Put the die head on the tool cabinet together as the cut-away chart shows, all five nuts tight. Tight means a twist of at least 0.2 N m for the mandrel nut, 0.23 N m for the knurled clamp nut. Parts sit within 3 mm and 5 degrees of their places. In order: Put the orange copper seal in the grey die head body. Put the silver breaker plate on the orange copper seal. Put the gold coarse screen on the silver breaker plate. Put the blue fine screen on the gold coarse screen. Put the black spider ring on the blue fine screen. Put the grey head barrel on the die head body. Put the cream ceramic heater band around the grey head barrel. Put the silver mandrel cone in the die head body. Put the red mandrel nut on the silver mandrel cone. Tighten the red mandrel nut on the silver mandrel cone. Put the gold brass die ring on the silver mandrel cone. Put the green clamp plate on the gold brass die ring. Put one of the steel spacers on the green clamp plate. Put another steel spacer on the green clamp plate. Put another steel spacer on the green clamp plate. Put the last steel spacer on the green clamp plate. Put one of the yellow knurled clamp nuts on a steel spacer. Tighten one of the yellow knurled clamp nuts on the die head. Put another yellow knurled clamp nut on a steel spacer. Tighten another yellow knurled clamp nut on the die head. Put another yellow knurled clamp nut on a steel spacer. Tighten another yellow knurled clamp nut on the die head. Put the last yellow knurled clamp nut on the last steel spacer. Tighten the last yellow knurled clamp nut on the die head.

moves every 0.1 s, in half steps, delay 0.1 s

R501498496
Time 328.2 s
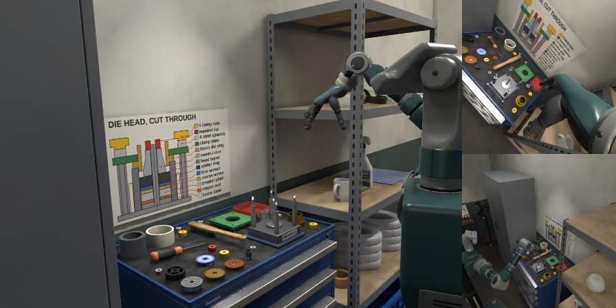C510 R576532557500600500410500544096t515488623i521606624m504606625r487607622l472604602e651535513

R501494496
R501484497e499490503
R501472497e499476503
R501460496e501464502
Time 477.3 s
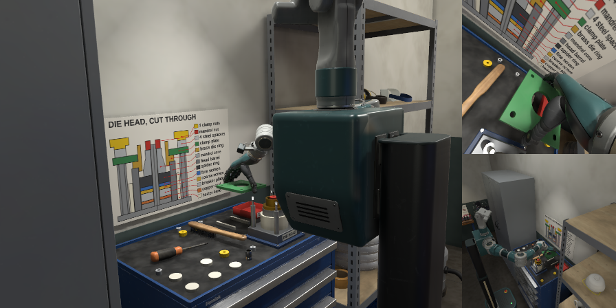C510 R509585576497600504430495571096t517475617i521618616m504617619r488617617l472611598e607523533

R581484419
R576494421
R569496426
R558496436
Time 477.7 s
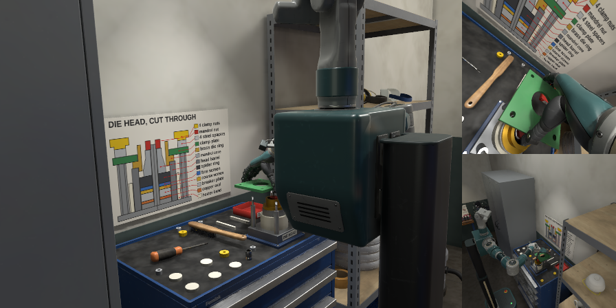C510 R525583560496600504430495571096t516475617i521618616m504617619r488617617l472611598e625527523

R547498449
R528508466
R511518483
R501516496
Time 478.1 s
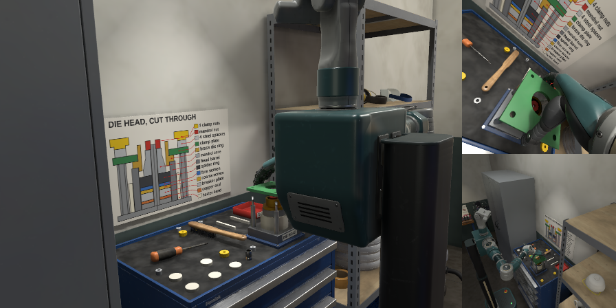C510 R531584553497600503430495571096t516475617i521618616m504617619r488617617l472611598e631529518

R499508498
R501500496
hold
hold
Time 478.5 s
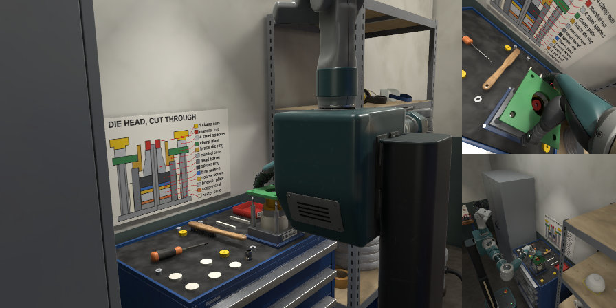C510 R531586553497600503430496571096t516475617i521618616m504617619r488617617l472611598e631529518

Ri501484506m501491503
hold
R497502497502496499500
R496506495504494499500
R499508496504496499500
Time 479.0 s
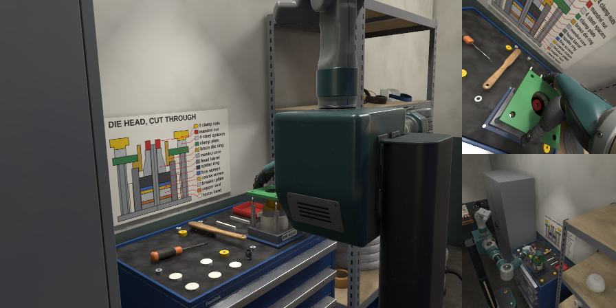C510 R531587553497600504428496570096t517475617i522618617m505617619r488617617l472611598e631529518

R499506496
R499506496
R499506496
hold
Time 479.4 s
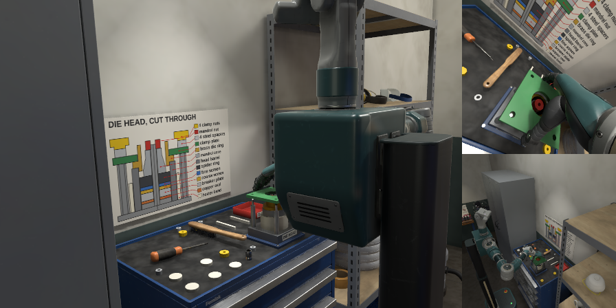C510 R531589553497600505428495569096t517475617i522618617m505617619r488617617l472611598e631529518

hold
hold
R501506496
R503514497503500501500
R503520497
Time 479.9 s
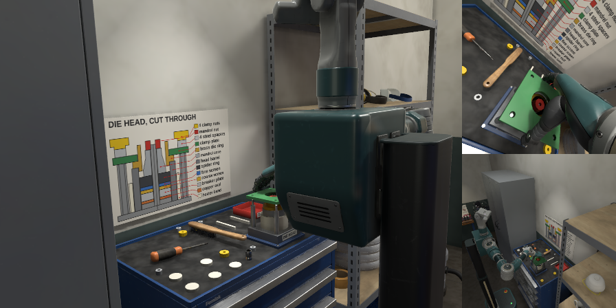C510 R531590553497600505428495569096t517475617i522618617m505617619r488617617l472611598e631529518

R503526497i500483506r500488504
R501532497
R502538499500502500500t499520507i499488505m500494501r500494502
R504536499
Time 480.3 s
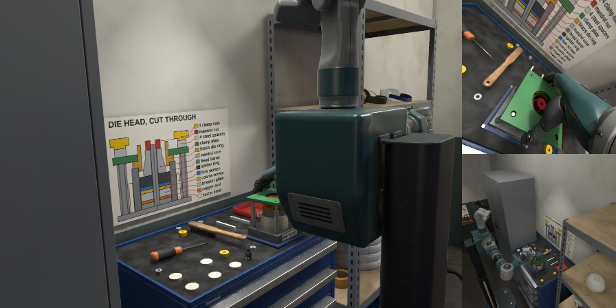C510 R531591553497600506428494569096t516476617i521618616m504618619r488617616l472611598e630529519

hold
Rr500493502
hold
Ri500487505r500495502
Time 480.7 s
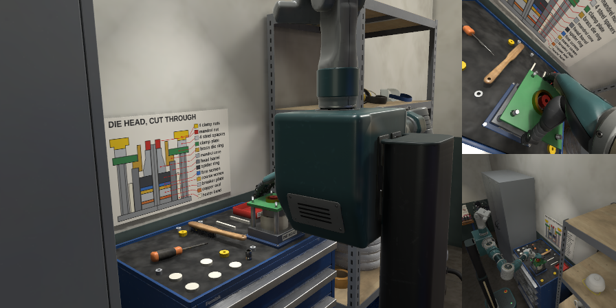C510 R531596553498600505428495569096t517476617i521620616m504618619r487618616l472611598e630530519

Rm499493501r500497501
R499498496t498510504i500494503m500497501r500498501
Rt501500500i501500500m501500500r500499500
Rt498499499i500501499m500501499r500500499l500501499
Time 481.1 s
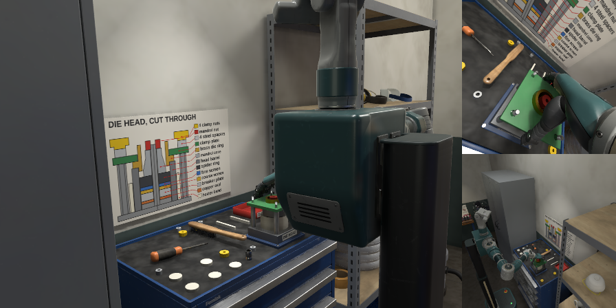C510 R531596553497600506428494569096t517476617i521620616m504619618r487619615l472611598e630530519

Rt499498499i500501499m500501499r500501499l500502498
R499486496t500497498i500501499m500502498r500502499l500503498
R499470498t499497498i500502498m500502498r500502498l500503497
R501452497t499493494i500506495m500506494r500507494l500508493
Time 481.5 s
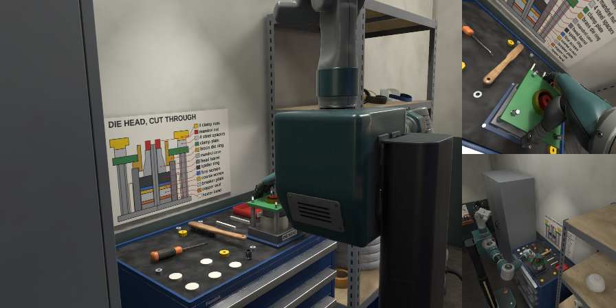C510 R531595553497600506428493569096t517473615i521622614m505621617r487620614l472613596e630530519

R503434497t499495495i500504496l499510490
R502434495t499497497i500502498l499507493
R501448496r500501499
R501468496
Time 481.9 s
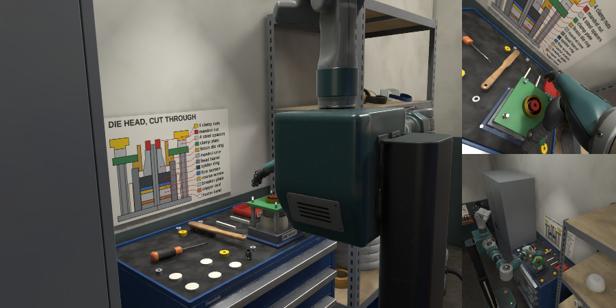C510 R532582553497600506428493569096t516467610i521626610m505627611r487627608l470622587e632529517

hold
R499496496
hold
hold
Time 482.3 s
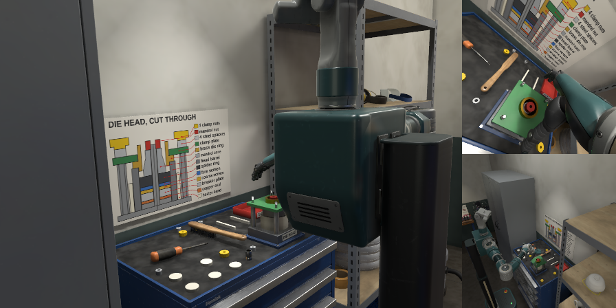C510 R532580553497600506428493569096t515467610i521626610m505627611r487627608l470623587e632529517

Rt500501501i500499502m499498501
Rt500505504i498494505m499485505r500491504l500498502
R501498496t500511509i495487510m500443498r500455507l500482513
Rt500516511i495483511m501429478r501422484l506441515
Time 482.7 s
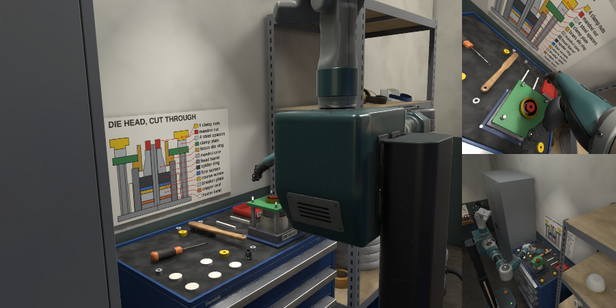C510 R532580553497600506428493569096t515470613i520623614m504616615r487620611l470621589e632529517

Rt502515508i496485508m502441459r502430459l509423486
Rt500510504r499463457l507442459
Rm501492484r501491477l503477460
Rm501498495r501499493
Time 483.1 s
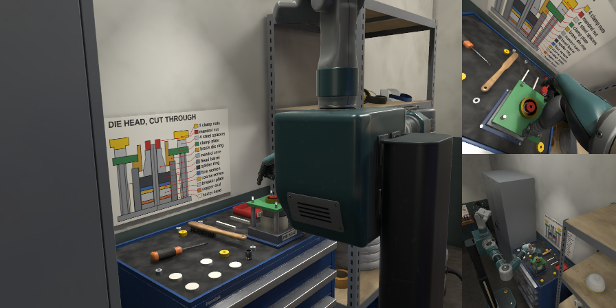C510 R532579553497600506428493569074t516487623i515606623m506544577r489541573l479539570e632529517

Rr501500498l500500495
Rr500500498
Rr500500498
Rr500500498
Rr500500498
R499496496t500503501i500497501r500500498
R493482492t500501500i500499500
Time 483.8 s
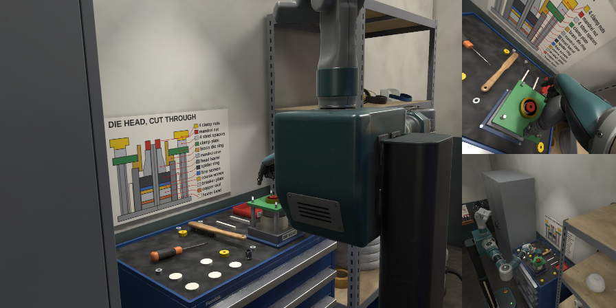C510 R532579553497600506428493569072t515488623i515606624m506543575r490541567l478539560e632529517

R481472483500502500500t500504501i500496501
R450492463499504498500
R419522442497508499500t500506501i500493501
R398540431497510499500t500507502i500493502m500500499l501500499
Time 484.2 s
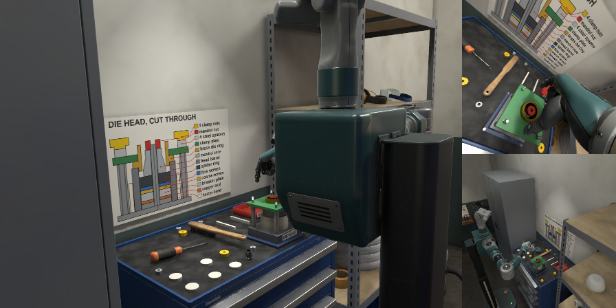C510 R527577550497600506429494570066t515491624i515602625m506543575r490541566l478539560e628528520

R395544430497510499500t500513502i500487502m500500497r500500497l501500498
R395544430499510498500t500504500i500495500m500500499r500499500l501500500e371494560
R397542429500510500500t500503499i500497499m500500501r500500501e358500548
R399540426498510501500t500504499r500500501l500500501e357506535
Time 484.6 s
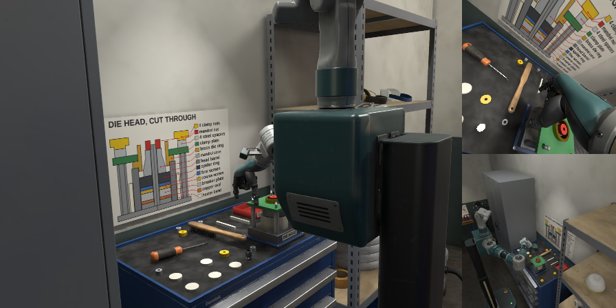C510 R506586536499600504434496575049t515502626i515590627m506543573r490540565l479539559e603526534

R400542426497510499500t500503499i500497499e354516521
R400540426497510499500t500503500i500496500
R399540426498510501500t500505500i500493500
R399538428498510501500t500510500i500494500e363528480
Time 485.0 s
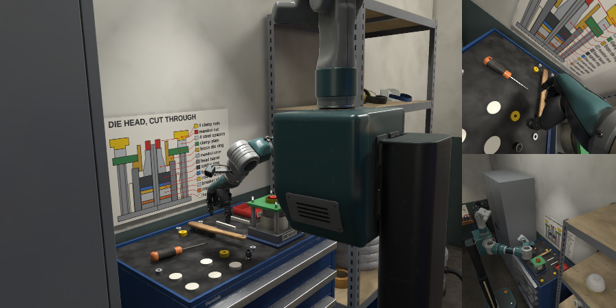C510 R482596520500600502441498581045t515505625i515587625m506543574r490540566l479539560e564531538

R402540429500508500500t500511500i500493500e369526469
R401540428500508500500t500510500i500495500e376530458
R400540426498510501500t500509500i500493500
R402540429498510501500t500504500i500493500
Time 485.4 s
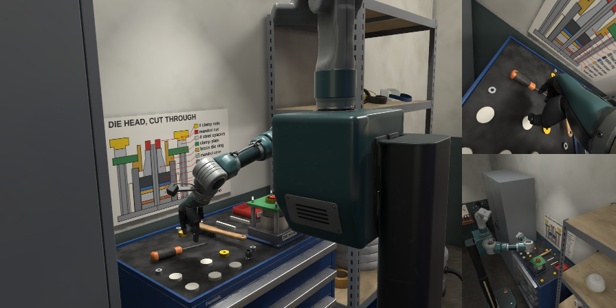C510 R460604505500600501446499584029t515518625i515579625m506543574r490540566l479539560e536538530

R412538439498508501500t500503499i500492499m500500499r500500499l500500499
R440538458498506501500t499500500i500499500m499500500r501500500l500501500e440526454
R471536479t500503500i500496500m500500501r500500501
R492524495t501508499i501493499m500500499r500500499l500500499
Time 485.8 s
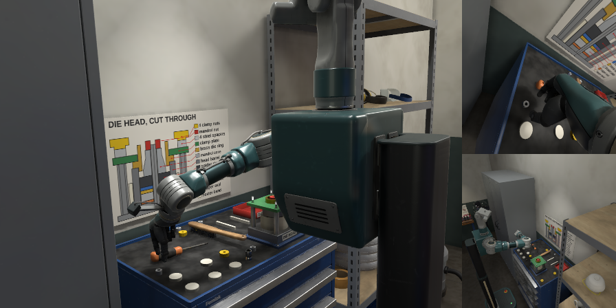C510 R444613494501600500451501587022t515521624i515573625m506543574r491540566l479539559e522544519

R500512500t500501500i500499500m501500500r499500500l500499500
Rt500503500i500497500
Rt501511498i501490498m500500498r500500498l501500499
Rt500502500i500499500m499500500r501500500l501500500
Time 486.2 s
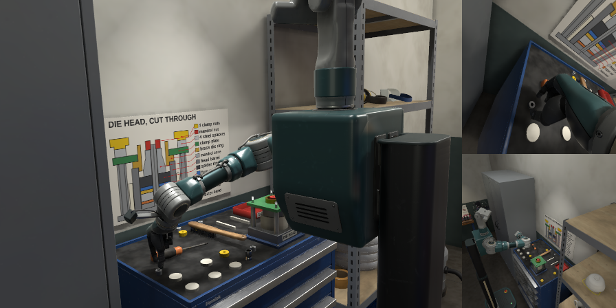C510 R444615494500600500451500587016t515525624i516569625m507543574r490540566l478539559e522545519

Rt499496501i499504501r500500501
R499502498m500500502l500500501
R499512498
R499526496
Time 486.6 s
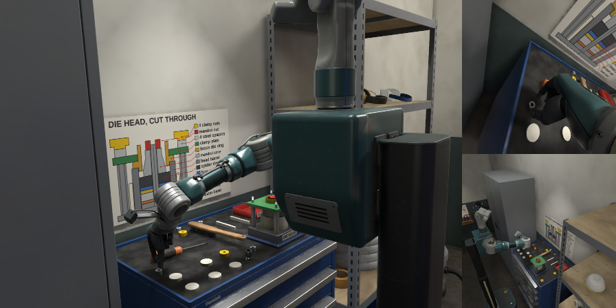C510 R444616495500600500451500587016t515525625i515569625m506543574r490540566l479539559e522546519

R499530498
R499526498t500506500i500497500
R499516498t500507500i500495500
Rt500507500i500494500
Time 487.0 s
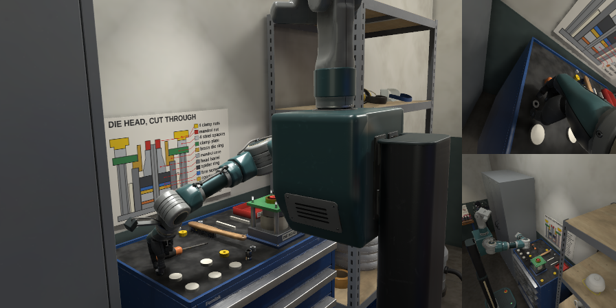C510 R444621495500600500451500587015t515526625i515569626m506543574r490540566l479539560e522548518

Rt500506500i500494500
Rt500506500i500494500
Rt500506500i501494500
Rt500503499i500496499
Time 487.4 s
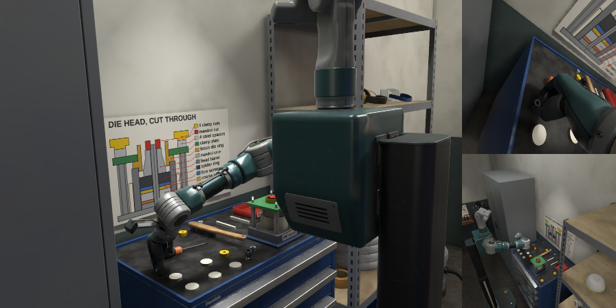C510 R444621495500600500451500587005t515533625i515563626m506543574r490540566l479539560e522549518

R501498497t501507497i501492497m500500499r500500499l500500499
R504478499t501511496i502489496m500500497r500500497l501500497
R513454506t501513495i502488496e511468517
R541442530t501513496m500500497r500500497l501501497
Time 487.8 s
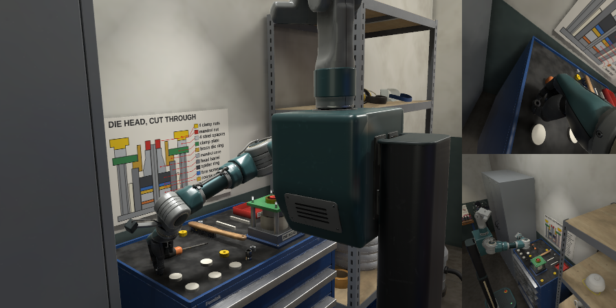C510 R444619495500600500451500587003t515534625i516561625m506543573r490540564l479539558e523546520

R572446557m500500497r500500497l501500497
R590450576m500500497r500500497l500500498e595464563
R593452581m500500497r500500497l500500498e607460559
R593452579e612458551
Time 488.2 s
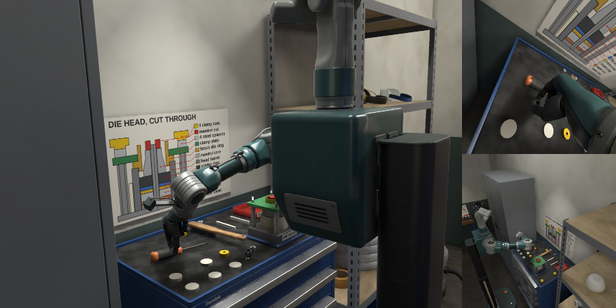C510 R459608508499600500451500587003t515534624i516561625m507544569r490540561l479539555e542538532

R592452577m500500497r500501497l500501498e617460540
R591450575
R591450575m500500497r500501498l500501498
R594454576
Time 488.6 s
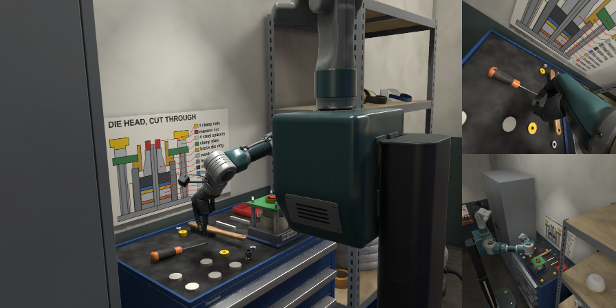C510 R476599523499600500451500587003t515534624i516561625m507544566r490541558l479540553e561532538

R594454576t502512496m500501498r500501499l500501499
R594456576
R592454577e620478478
R589456574m500500499r499501499e613478471
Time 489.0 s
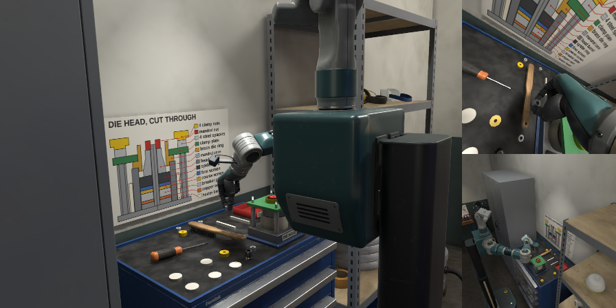C510 R498588541500600500451500587003t515534624i516561625m507545564r490541557l478541551e595527537

R582458566
R561480546
R537500525
R514510508
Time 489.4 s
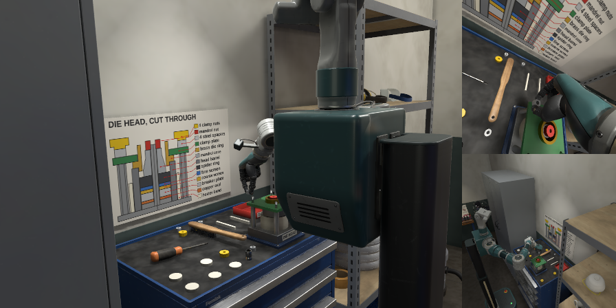C510 R513582553500600499451500587003t515534624i516561625m507545563r490542556l478541551e608525532

R502508499
hold
hold
hold
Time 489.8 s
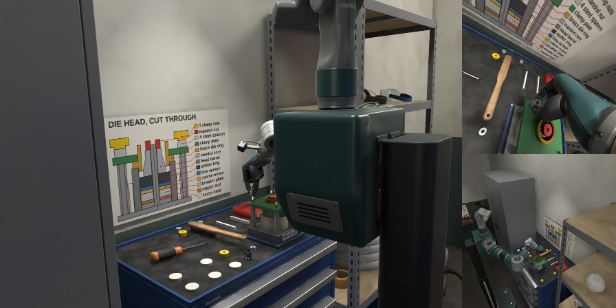C510 R514584555500600499451500587003t515534624i516561625m507545563r490542556l478541551e610526532

hold
R500500494502500499500
R500502494504500501500
R500506494
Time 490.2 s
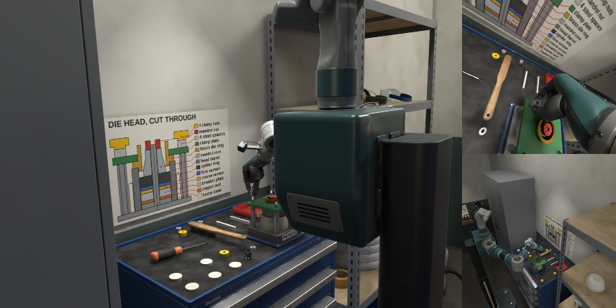C510 R514584554500600501451499587003t515534624i516561625m507545563r490542556l478541551e610526532

R501508496
R501508496
R499508496
R499506496
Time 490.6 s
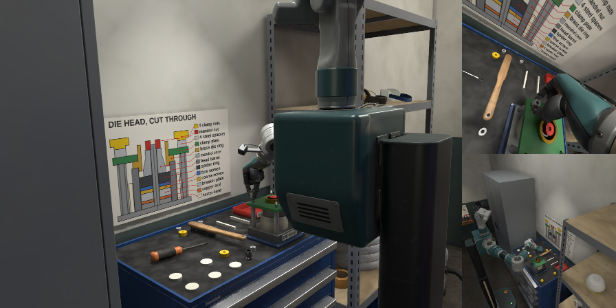C510 R514586554500600501451499587003t515534624i516561625m507545563r490542556l478541551e610527532

hold
hold
hold
R501506496
R501514496
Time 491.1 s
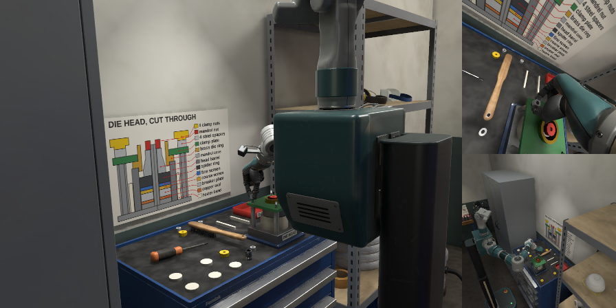C510 R514586554500600501451499587003t515534624i516561625m507545563r490542556l478541551e610527532

R501518496
R501516496
R501510496
R501504496
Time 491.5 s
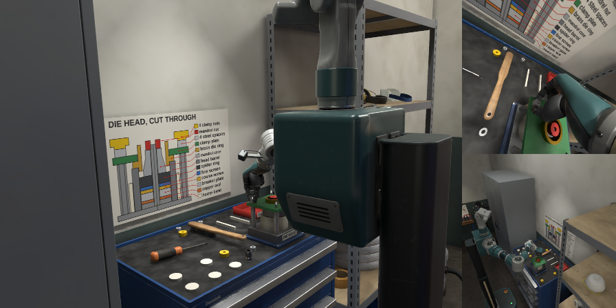C510 R514590554500600501451499587003t515535624i515561625m507545563r490542556l478541551e609528532

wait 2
Rt501506498i501494498
R501502496t500499500i500499500
Ri500501500
Rt500498500i500502500
Rt500498500i500502500
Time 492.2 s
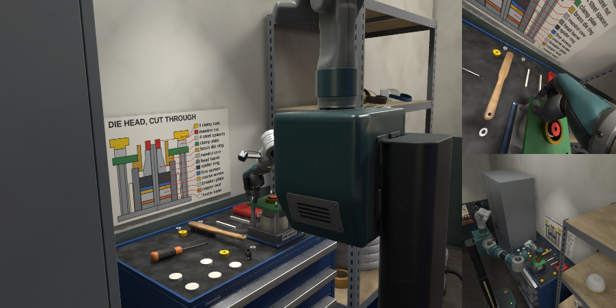C510 R514590554499600501451498587005t515534624i515562626m507545563r490542556l478541551e609528532

Rt500497500i500503500
Rt500492501i499505500m500500503r500500503l500500502
Rt500490501m500499504r500499504l500499503
Rt500490501i500501500m500500506r501497504l501497504
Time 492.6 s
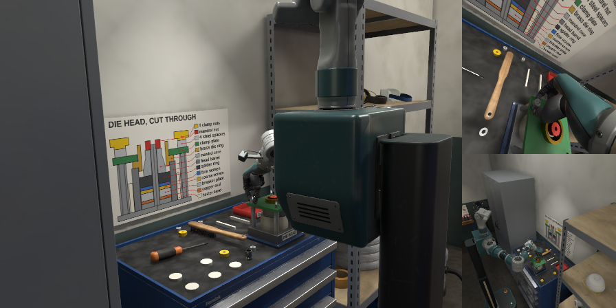C510 R514590554500600501451499587008t515533624i515566626m507545564r490542557l478541552e609528532

Rt500491501r500499505l501498505
Rm500500503r500500504l500500503
R501498496t500494501m499500502r500501503l500501503
R501486496m499500502r500500502l501500502
